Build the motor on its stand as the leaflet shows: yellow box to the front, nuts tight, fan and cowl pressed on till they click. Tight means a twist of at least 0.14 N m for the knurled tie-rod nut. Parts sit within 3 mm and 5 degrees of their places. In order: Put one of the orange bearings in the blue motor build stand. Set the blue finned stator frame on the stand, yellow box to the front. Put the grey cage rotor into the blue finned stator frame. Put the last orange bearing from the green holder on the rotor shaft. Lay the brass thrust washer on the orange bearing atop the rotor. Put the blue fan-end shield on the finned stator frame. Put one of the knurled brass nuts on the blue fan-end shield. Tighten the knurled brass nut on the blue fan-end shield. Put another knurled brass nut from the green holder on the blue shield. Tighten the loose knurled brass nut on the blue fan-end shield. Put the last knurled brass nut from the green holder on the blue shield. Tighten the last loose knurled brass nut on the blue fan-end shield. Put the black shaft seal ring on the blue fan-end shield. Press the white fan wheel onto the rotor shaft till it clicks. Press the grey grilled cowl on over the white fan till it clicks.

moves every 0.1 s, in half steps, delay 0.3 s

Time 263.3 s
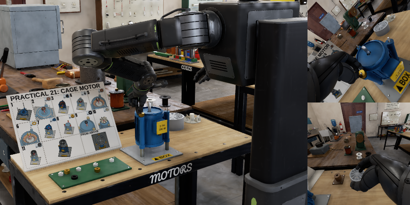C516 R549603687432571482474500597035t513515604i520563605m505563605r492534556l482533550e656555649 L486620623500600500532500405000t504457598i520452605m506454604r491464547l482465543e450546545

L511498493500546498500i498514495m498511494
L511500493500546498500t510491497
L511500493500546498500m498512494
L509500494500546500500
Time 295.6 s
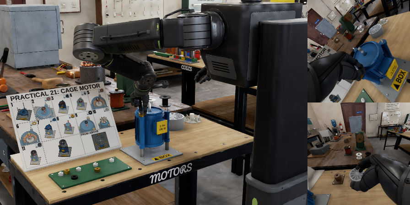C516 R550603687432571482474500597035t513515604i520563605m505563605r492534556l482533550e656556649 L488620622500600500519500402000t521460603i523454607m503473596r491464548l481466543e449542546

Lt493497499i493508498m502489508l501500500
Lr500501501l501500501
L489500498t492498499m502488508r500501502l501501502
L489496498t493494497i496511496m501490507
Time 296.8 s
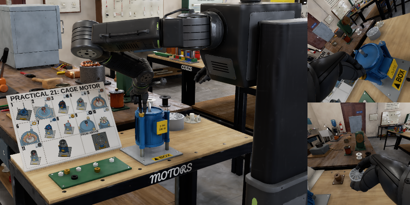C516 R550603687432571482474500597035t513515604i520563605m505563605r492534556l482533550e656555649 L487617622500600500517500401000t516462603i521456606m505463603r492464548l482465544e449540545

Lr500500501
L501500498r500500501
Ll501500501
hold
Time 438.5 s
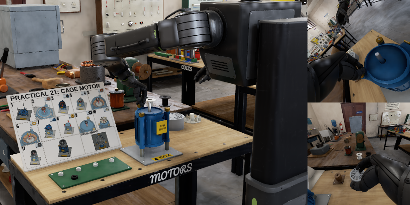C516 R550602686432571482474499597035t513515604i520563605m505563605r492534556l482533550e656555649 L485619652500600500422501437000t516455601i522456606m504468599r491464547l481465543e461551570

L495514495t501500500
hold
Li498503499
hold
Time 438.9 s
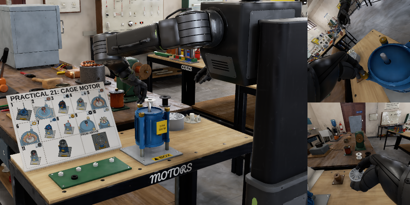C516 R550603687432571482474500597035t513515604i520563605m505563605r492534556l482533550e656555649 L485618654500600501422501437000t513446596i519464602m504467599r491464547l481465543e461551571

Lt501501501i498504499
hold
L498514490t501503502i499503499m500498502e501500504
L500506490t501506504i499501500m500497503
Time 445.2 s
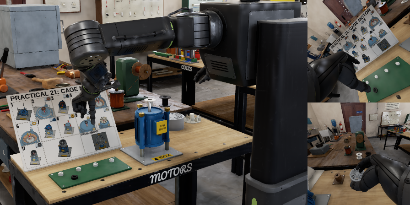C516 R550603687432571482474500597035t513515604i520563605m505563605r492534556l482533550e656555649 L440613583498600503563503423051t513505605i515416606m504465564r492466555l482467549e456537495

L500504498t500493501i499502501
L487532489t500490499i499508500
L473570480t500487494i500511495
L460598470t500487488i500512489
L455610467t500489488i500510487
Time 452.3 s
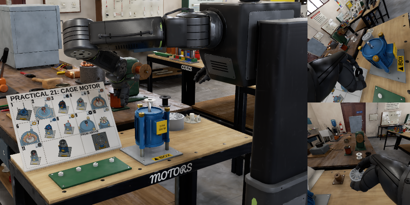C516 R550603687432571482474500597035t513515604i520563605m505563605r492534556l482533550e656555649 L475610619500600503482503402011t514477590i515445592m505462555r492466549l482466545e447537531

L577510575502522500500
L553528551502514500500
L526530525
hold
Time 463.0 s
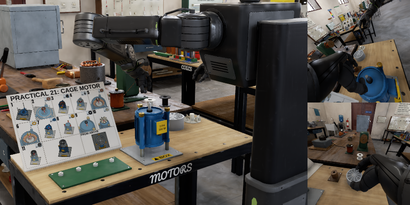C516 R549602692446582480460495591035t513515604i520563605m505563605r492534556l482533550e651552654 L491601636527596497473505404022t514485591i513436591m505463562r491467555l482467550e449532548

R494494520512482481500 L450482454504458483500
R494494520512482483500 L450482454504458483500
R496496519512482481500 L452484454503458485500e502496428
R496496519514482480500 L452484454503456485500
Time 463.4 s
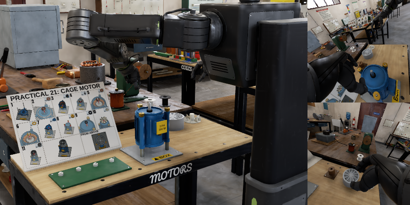C516 R548602696458589482449493586035t513515604i520563605m505563605r492534556l482533550e648551656 L483597629536593507498509400022t514485591i513436591m505463562r491467555l482467550e447531534

R496496519514482480500 L451482456505456485500
R494496520514482482500 L451482456504456483500
R494494520514482482500 L451482456504456483500
R494494520514482482500 L452484454502456483500
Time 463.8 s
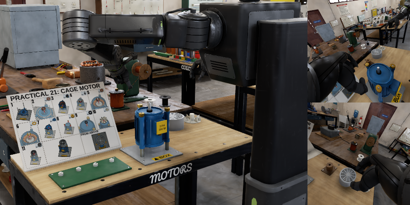C516 R548601699469594485440493579035t513515604i520563605m505563605r492534556l482533550e643549658 L474594622541589519524509403022t514485591i513436591m505463562r491467555l482467550e448531521

R494494520512482481500 L453482456503458485500
R496496519512484481500 L453482456503458485500
R496496519512484481500 L453482456505458485500
R496496519514482482500 L451484456505456485500
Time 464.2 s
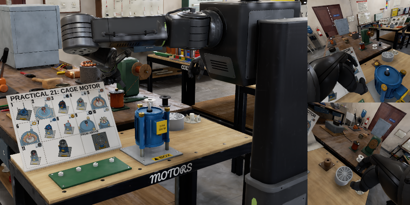C516 R547601703481598489431494572035t513515604i520563605m505563605r492534556l482533550e639548661 L466591615543584532549508413022t514485591i513436591m505463562r491467555l482467550e451533508

R496496519514482482500 L453484456504456483500
R496496517512482483500 L455484457503458485500
R499498513509488488500 L470488470502470489500
R499498506 L484492483
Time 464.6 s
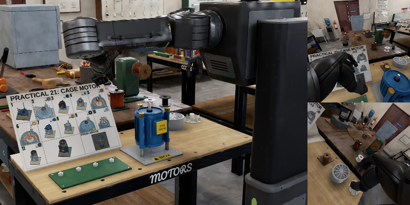C516 R546601707493600495423498564035t513515604i520563605m505563605r492534556l482533550e635548662 L457588608541580545570504429022t514485591i513436591m505463562r491467555l482467550e455534498

hold
hold
hold
hold
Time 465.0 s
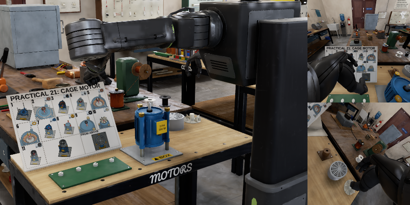C516 R546600709500600500419500559035t513515604i520563605m505563605r492534556l482533550e632547663 L452586604538577552581500441022t514485591i513436591m505463562r491467555l482467550e457535494

hold
hold
R504500499 L504500499
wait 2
R502498500 L504498499
hold
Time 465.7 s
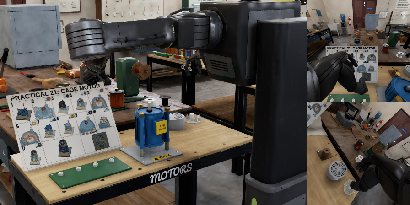C516 R546601709500600500419500559035t513515604i520563605m505563605r492534556l482533550e632547663 L452586604538577552581500441022t514485591i513436591m505463562r491467555l482467550e457535494

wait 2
B502496500
B507485500
B513471500
L508498508500500500500 B519459500
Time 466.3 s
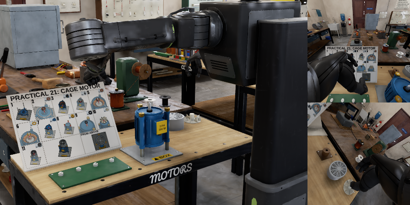C516 R546600710500600500419500559035t513515604i520563605m505563605r492534556l482533550e633547664 L452586604538577552581500441022t514485591i513436591m505463562r491467555l482467550e457535495

B522452500
B522452501
B519459501
B513472500
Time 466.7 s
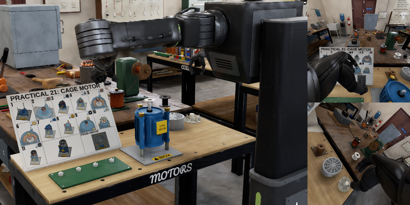C516 R555601724500600500419500559035t513515604i520563605m505563605r492534556l482533550e641547678 L461586619538577552581500441022t514485591i513436591m505463562r491467555l482467550e465534510

B506487500
hold
hold
hold
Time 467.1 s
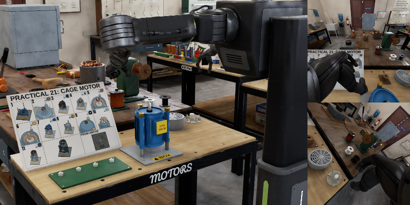C516 R563601737499600499419500559035t513515604i520563605m505563605r492534556l482533550e648547690 L469586632538577552581500441022t514485591i513436591m505463562r491467555l482467550e473535520

hold
hold
hold
hold
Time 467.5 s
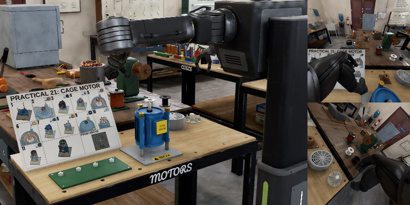C516 R561600735500600500419500559035t513515604i520563605m505563605r492534556l482533550e648547690 L467586630538576552581500441022t514485591i513436591m505463562r491467555l482467550e473535520

hold
hold
hold
hold
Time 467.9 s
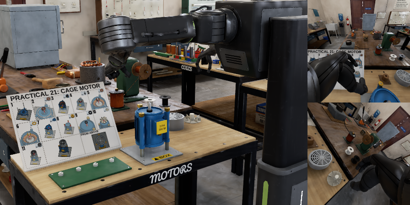C516 R562600736500600500419500559035t513515604i520563605m505563605r492534556l482533550e648547690 L468586630538576552581500441022t514485591i513436591m505463562r491467555l482467550e473535520

hold
R501508498e498510500 L501508498e499510502
R501522498e498526500 L501522498e499524502
R501542498e498542500 L501542498e499540502
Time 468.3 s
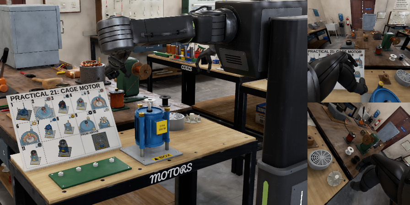C516 R562601736500600500419500559035t513515604i520563605m505563605r492534556l482533550e648547690 L468586631538577552581500441022t514485591i513436591m505463562r491467555l482467550e473535520

R502558500e496554501 L502558500e497550505
R502564500e496558501 L502564500e497554505
R502560500e496558501 L502560500e497554505
R501552498e498554500 L501552498e499554502
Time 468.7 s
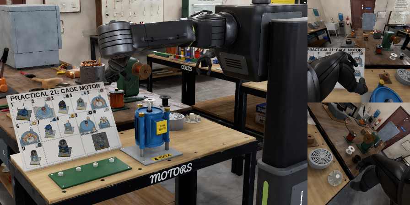C516 R562607736500600500419500559035t513515604i520563605m505563605r492534556l482533550e648553690 L468592630538576552581500441022t514485591i513436591m505463562r491467555l482467550e473540521

R501550498e498554500 L501550498e499554502
R501548498e498554500 L501546498e500554500
R501538498e498548500 L502538500e500550500
L502520500
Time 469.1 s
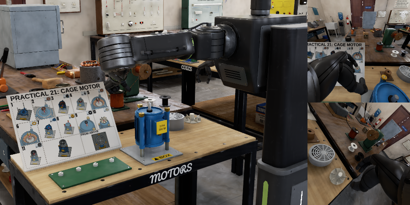C516 R562617736500600500419500559035t513515604i520563605m505563605r492534556l482533550e648562690 L468602630538576552581500441022t514485591i513436591m505463562r491467555l482467550e473549521

R502506500
hold
hold
hold
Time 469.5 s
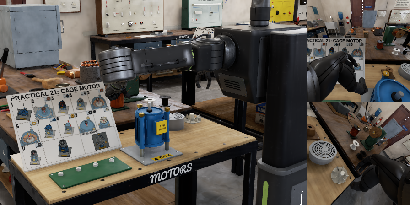C516 R562621736500600500419500559035t513515604i520563605m505563605r492534556l482533550e648568690 L468607631538576552581500441022t514485591i513436591m505463562r491467555l482467550e473556520

R498504500t500499500i500501500m500501500
R482528510t500497500i500503500m500503500
R464556523
R450576530
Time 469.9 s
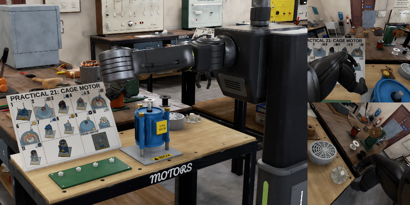C516 R562622736500600500419500559035t513515604i520563605m505563605r492534556l482533550e648568690 L468607630538576552581500441022t514485591i513436591m505463562r491467555l482467550e473555520

R448584531
R455584527
R466582520
R480578513
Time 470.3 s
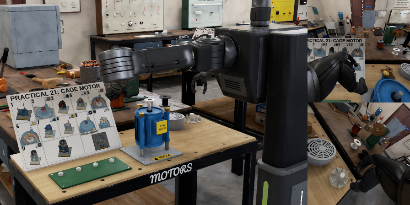C516 R555632741500600499419500559040t512513604i520566605m505566605r492534556l482533550e637574691 L468607631538577552581500441022t514485591i513436591m505463562r491467555l482467550e473555521

R493572504
R498550500
R502526500
hold
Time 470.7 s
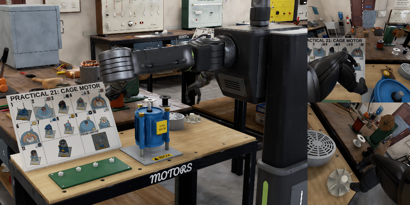C516 R550646743500600499419500559040t512513604i520566605m505566605r492534556l482533550e628580689 L468607630538577552581500441022t514485591i513436591m505463562r491467555l482467550e473555520

hold
hold
R499514494
R495530489
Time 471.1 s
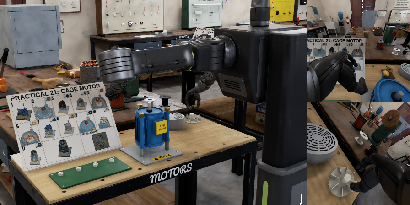C516 R550649744500600500419500559040t512513604i520566605m505566605r492534556l482533550e627582688 L468607630538576552581500441022t514485591i513436591m505463562r491467555l482467550e473555520

R495540487
R496540491502502500500
R501538494
R501534496
R501524498500500500500
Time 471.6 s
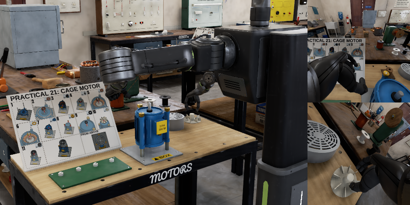C516 R549654742500600500419500559040t512513604i520566605m505566605r492534556l482533550e624585687 L468607630538576552581500441022t514485591i513436591m505463562r491467555l482467550e473555520

hold
hold
hold
hold
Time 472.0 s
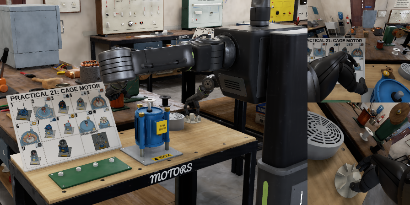C516 R549660742500600500420500559040t512513604i520566605m505566605r492534556l482533550e622587686 L468607630538576552581500441022t514485591i513436591m505463562r491467555l482467550e473555520

Rt500505500i500495500m500495500
hold
Rt500505500i500496500m500495500
Rt500504500i500496500m500495500
Ri500496500m500495500
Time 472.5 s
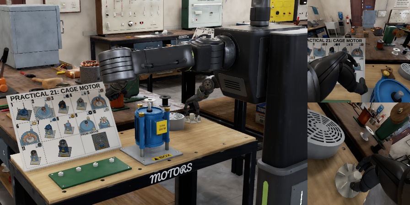C516 R549660742500600500420500559033t512516604i520562605m505562605r492534556l482533550e622587686 L468607630538576552581500441022t514485591i513436591m505463562r491467555l482467550e473555520

Rt500503500i500496500m500495500
Rt500503500i500496500m500495500
Rt500504500i500496500m500495500
Rt500504500i500496500m500495500
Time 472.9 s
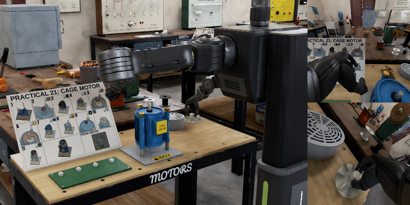C516 R549660742500600500420500559024t513520604i520557605m505556605r492534556l482533550e622587686 L468607630538576552581500441022t514485591i513436591m505463562r491467555l482467550e473555520

Rt500499500i500496500m500500499
Rt500504500i500499500m500497499
Rt501513497i500496499m500494498r500500498l500500498
Rt501517495i499495498m500492497l501500498
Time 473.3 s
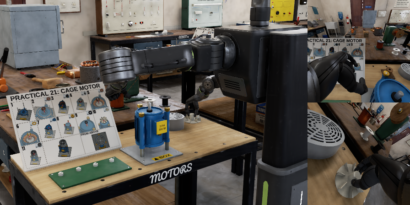C516 R549660742500600500420500559020t513521605i520553605m505553606r492534556l482533550e622587686 L468607630538576552581500441022t514485591i513436591m505463562r491467555l482467550e473555520

Ri499494498r500500497l501500498
Rt501515496i499492498m499491497l501500498
Rr500500498
R501494498r500500498l500500498e499492504
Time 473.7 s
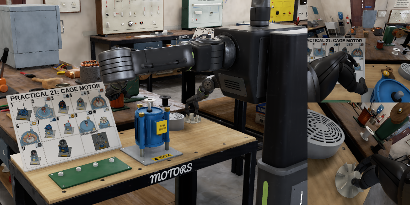C516 R549660742500600500420500559017t513523604i520553605m506552605r492534553l483533548e622587686 L468607630538576552581500441022t514485591i513436591m505463562r491467555l482467550e473555520

R503476497
R503452497r500500498l500500498
R503430493500498500500
R501416485500496500500t501517495m500492496r500500498l500501498
R497398470500490500500t502519494i498492497m500491496
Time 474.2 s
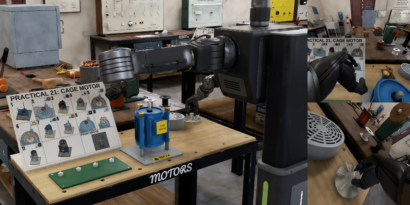C516 R549657742500600500419500559017t513523604i520552605m505551606r492533550l482533545e624585687 L468607630538576552581500441022t514485591i513436591m505463562r491467555l482467550e473556520

R495384454498484500500t502521493i498491496m500490495r500501499
R493372444498480500500t502522492i498490496l500501499e546444514
R494368440498478500500m499489495r499501499e538440514
R492368440498478500500r499501499
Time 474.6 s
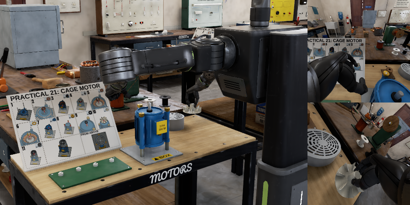C516 R548641738500600501417500556016t513523604i520552605m505551606r492534549l482534544e631578690 L468607630538576552581500441022t514485591i513436591m505463562r491467555l482467550e473556520

R492368438498478500500
R489374437498478500500
R484382432498478499500
R473406420500478498500
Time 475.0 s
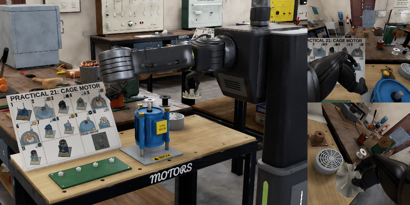C516 R547619728500600501411499545016t513524604i520553605m505551606r491535548l482535543e638569692 L468607630538576552581500441022t514485591i513436591m505463562r491467555l482467550e473555520

R460432407500480498500
R445460394498480500500e461484507
R434478384498480500500e446490506
R427490379498480500500e435496505
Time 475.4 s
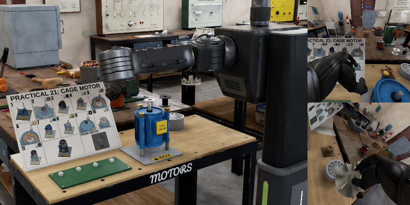C516 R543603716500600501406500534016t513524604i520553605m504551606r491535547l482535543e638563693 L468607630538576552581500441022t514485591i513436591m505463562r491467555l482467550e473555520

R426494378500482500500e429500502
R426496378498482500500e419506498
R426496378498482500500e417506495
R426496378498482500500e409502490
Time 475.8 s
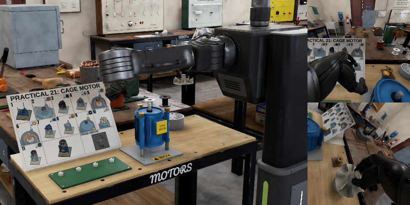C516 R530600696500600501403500523016t513524604i520553605m504551606r491535547l482535543e628562694 L468607630538576552581500441022t514485591i513436591m505463562r491467555l482467550e473555520

R426496376500482502500t500514496i499492498m500492497r500501499
R428496377500482502500
R428496377500482502500
R428496377500482500500t501517495i498491497m500491496r500501500
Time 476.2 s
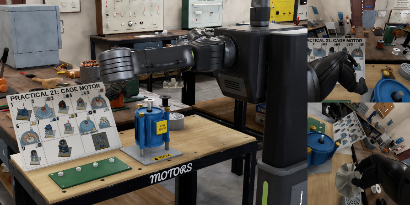C516 R517600676501600500401501513016t513524604i520553605m504551606r491535547l482535543e613562692 L468607630538576552581500441022t514485591i513436591m505463562r491467555l482467550e473556520

R428496377500482500500t502519494i498491497m500490495e398498458
R427496379499482502500t502521493i498490497m500489495e398498450
R432500386499482502500i499490496e405500446
R449518413e432510456
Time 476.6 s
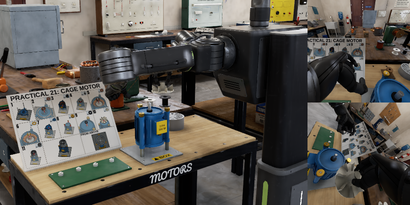C516 R505599655501600501400501502016t512523604i520553605m504551606r492536547l482535543e596562687 L468607630538576552581500441022t514485591i513436591m505463562r491467555l482467550e473556520

R471532445500492502500
R488530476
hold
R503506497t502515496i498493498m500492497
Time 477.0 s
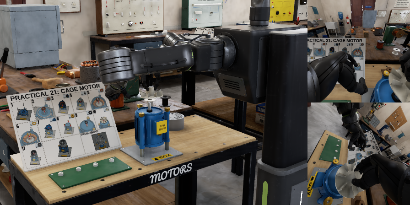C516 R494602639500600500400500494016t512523604i520552605m505551606r492536547l482535543e583563679 L468607630538576552581500441022t514485591i513436591m505463562r491467555l482467550e473555521

hold
hold
hold
hold
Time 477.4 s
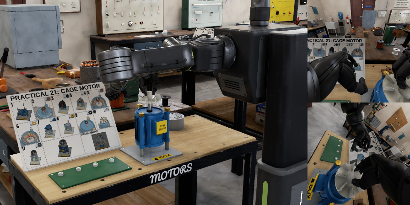C516 R494604638500600501400500494016t513523604i520553605m505551606r492536547l482535543e582564679 L468607630538576552581500441022t514485591i513436591m505463562r491467555l482467550e473555521

hold
hold
hold
R504498501
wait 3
R502498501
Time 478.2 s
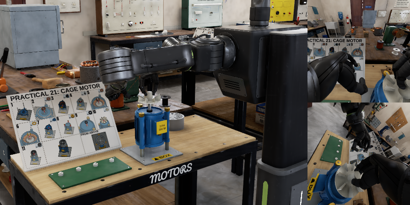C516 R494604638500600501400500494016t513523605i520553605m505551606r492536547l482535543e582564679 L468607630538576552581500441022t514485591i513436591m505463562r491467555l482467550e473555521

R503502503
R503504505
R503508503
R502510501
R502512501
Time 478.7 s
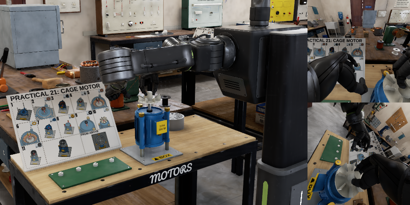C516 R494604638500600501400500494016t513523605i520553605m505551606r492536547l482535543e583565679 L468607630538576552581500441022t514485591i513436591m505463562r491467555l482467550e473555521

R504514499
R504514499
R504514499
R504512499
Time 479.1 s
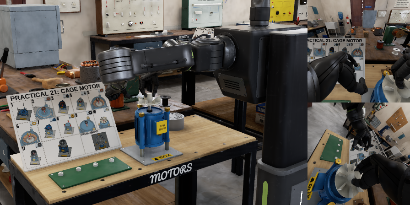C516 R494607639500600501400500494016t513523605i520553605m505551606r492536547l482535543e583566679 L468607630538576552581500441022t514485591i513436591m505463562r491467555l482467550e473555521

R502512500t500516496
R502512500
R502514500
R504512501
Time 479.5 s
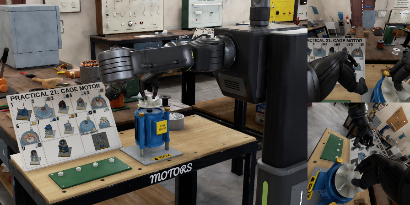C516 R494609639500600500400500494016t513523605i520553605m505551606r492536547l482535543e583567678 L468607630538576552581500441022t514485591i513436591m505463562r491467555l482467550e473555521

R504512501
R504512501
R502514500
hold
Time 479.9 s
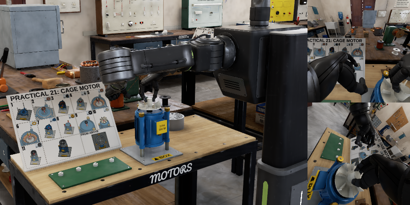C516 R494611639500600500400500494016t512523605i520553605m505551606r492536547l482535543e583569678 L468607630538576552581500441022t514485591i513436591m505463562r491467555l482467550e473555521

Rt501516495
Rt501519494i499491497m500491496
Rt502521493i498490497m500490495
Rt502521492m500489495
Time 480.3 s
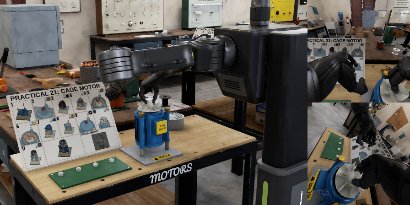C516 R494613639500600501400500494016t512523605i520553605m505551606r492536547l482535543e583570678 L468607630538576552581500441022t514485591i513436591m505463562r491467555l482467550e473555521

hold
R504500501
R504494501
R504492501
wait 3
R504498499
